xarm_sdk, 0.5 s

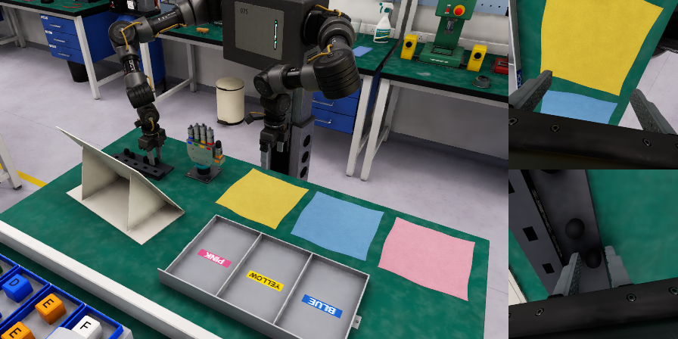R 475 -249 26, 0 0 -100, -98 -17 0, 34. L 351 236 182, 0 0 -100, -98 -18 0, 110. Base. Camera 1250 853 924, -64 -49 -59, -62 79 1
right.set_servo_cartesian([474.7, -248.6, 26.1, -180.0, 0.1, -80.0])
right.set_gripper_position(264)
left.set_servo_cartesian([350.7, 236.5, 182.3, 179.9, -0.3, -79.9])
left.set_gripper_position(850)
base.move(0.0, 0.0, 0.0)

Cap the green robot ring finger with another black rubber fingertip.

right.set_servo_cartesian([475.0, -248.6, 26.7, -180.0, 0.1, -80.0])
right.set_gripper_position(155)
left.set_servo_cartesian([350.8, 236.5, 182.3, 179.9, -0.3, -79.9])
